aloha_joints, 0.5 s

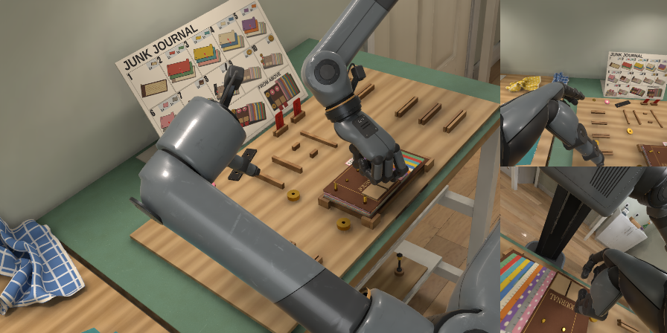R joints 114 28 -117 88 -18 67 61, 378 87 884, 3 -1 -100, -96 28 -3, 9, tips 17 28 108, 26 64 109, 6 44 75, -13 41 67. L joints 10 75 24 91 -80 86 -155, 503 377 1087, -2 -61 -79, -98 -12 12, 96, tips 17 13 122, 29 -106 123, 6 -107 125, -18 -107 121. Torso joints 555. Base. Camera 58 865 1581, 49 -63 -61, -84 -52 -14
[0.173, 1.309, 0.427, 1.581, -1.404, 1.496, -2.697, 1.00, 0.017, 0.013, 0.122, 0.029, -0.106, 0.123, 0.006, -0.107, 0.125, -0.018, -0.107, 0.121, 1.993, 0.491, -2.050, 1.541, -0.315, 1.173, 1.057, 0.10, 0.017, 0.028, 0.108, 0.026, 0.064, 0.109, 0.006, 0.044, 0.075, -0.013, 0.041, 0.067, 0.555, 0.000, 0.000, 0.000]

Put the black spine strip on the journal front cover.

[0.172, 1.309, 0.428, 1.582, -1.404, 1.496, -2.697, 1.00, 0.017, 0.013, 0.122, 0.029, -0.106, 0.123, 0.006, -0.107, 0.125, -0.018, -0.107, 0.121, 2.001, 0.433, -2.010, 1.388, -0.372, 1.447, 0.827, 0.22, 0.017, 0.020, 0.108, 0.027, 0.072, 0.109, 0.006, 0.044, 0.075, -0.014, 0.041, 0.067, 0.555, 0.000, 0.000, 0.000]
